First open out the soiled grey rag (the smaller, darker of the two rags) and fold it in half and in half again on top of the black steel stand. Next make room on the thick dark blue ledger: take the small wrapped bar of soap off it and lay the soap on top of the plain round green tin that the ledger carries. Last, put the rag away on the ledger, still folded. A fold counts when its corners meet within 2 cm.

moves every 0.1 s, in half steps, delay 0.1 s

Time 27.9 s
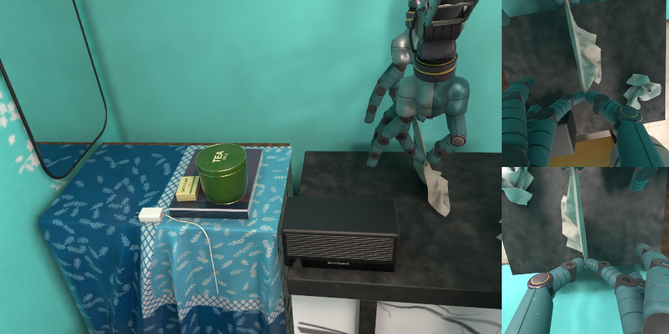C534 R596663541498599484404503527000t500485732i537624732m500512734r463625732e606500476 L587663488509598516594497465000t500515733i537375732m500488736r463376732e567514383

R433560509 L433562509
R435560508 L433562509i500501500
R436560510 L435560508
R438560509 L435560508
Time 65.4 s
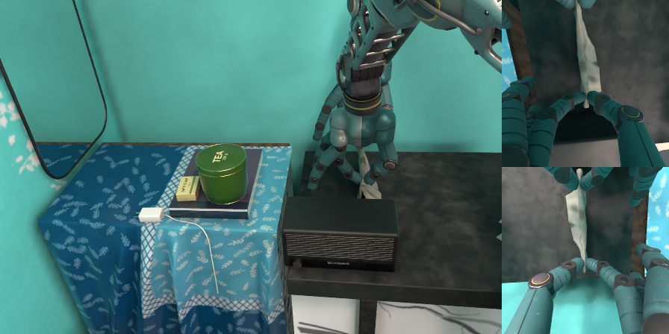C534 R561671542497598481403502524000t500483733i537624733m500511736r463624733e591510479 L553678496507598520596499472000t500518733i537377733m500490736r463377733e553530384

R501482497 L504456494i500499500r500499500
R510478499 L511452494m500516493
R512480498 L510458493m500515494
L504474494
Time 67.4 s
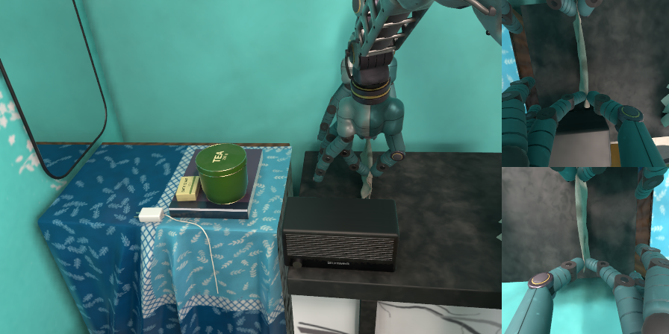C534 R570673541497598481403501524000t500483733i537624733m500511736r463624733e595509480 L561673494507598520596499472000t500518733i537376732m500489736r463376733e559523384

R563534486t500515493m500478490e510520518 L565536486t500486494m500520491e526516523
R563534486t500517493m500476489 L562536484t500485494m500522490
R561536487t500518492m500474487 L560536485t500483493m500524489
R555534489t500520491m500472486 L555534487t500482492m500526487
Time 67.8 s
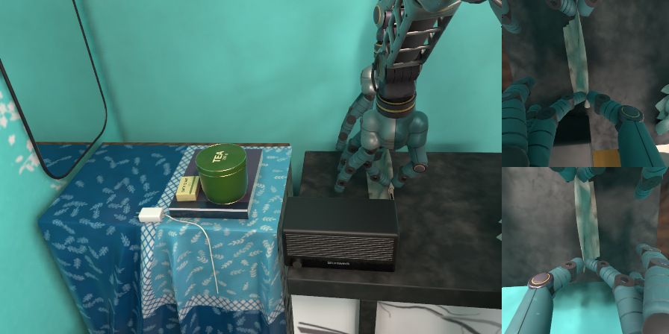C534 R582682539496598481403501524000t500483733i537625732m500511736r463624733e599511483 L574682491507598520596499472000t500518733i537376732m500490736r463376733e566524388

R551532490i500499500 L551532488t500481492m500527487
R548530491 L545532490
R545532490t500517492m500475488 L545532490
R543532490t500513495i500499500m500482492r500499500 L543534490
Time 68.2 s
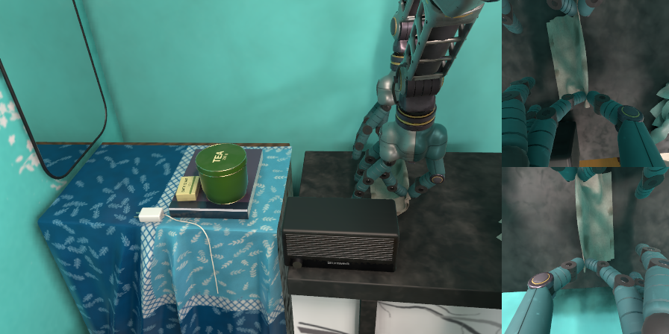C534 R592689537496598481403501524000t500483733i537624733m500511736r463624733e602514486 L583688490507598520596499472000t500517733i537376732m500490736r463376733e570526391

R543532490t500511496m500484494 L543532490
R539528492t500512495m500483493 L541530489
R536524493i500501500r500501499 L535524491
R521512493t500513494m500481491 L523512493
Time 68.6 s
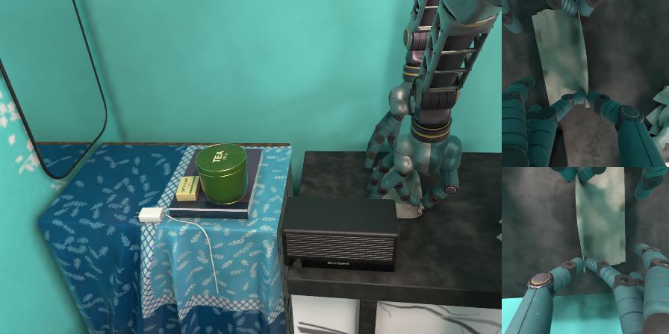C534 R601697536497598481403501524000t500483733i537623733m500511736r463623733e606518490 L593697488507598520596499472000t500517733i537376732m500490736r463376733e578529395

Rt500511495m500484493r500501500
Rt500512495m500483493 Lt500483493m500525488
Rt500511496m500484494 Lt500487495i500501500m500519492r500502500
Lt500490496m500515494
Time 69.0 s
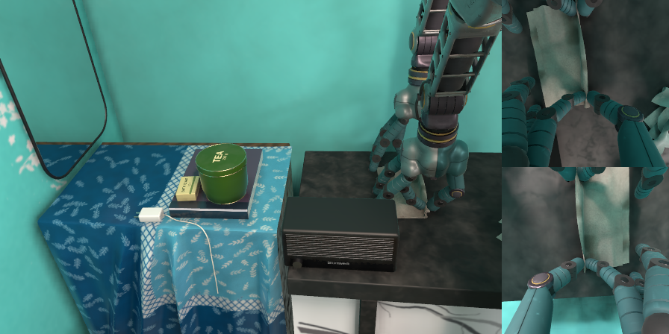C534 R603698535497598482403501524000t500483733i537624733m500511736r463624732e606519490 L594698488507598520596499472000t500517733i537376732m500490736r463376733e578529396

hold
L501496497i500499500r500499500
R490486501 L489486499
R473472502 L473472502r500499500
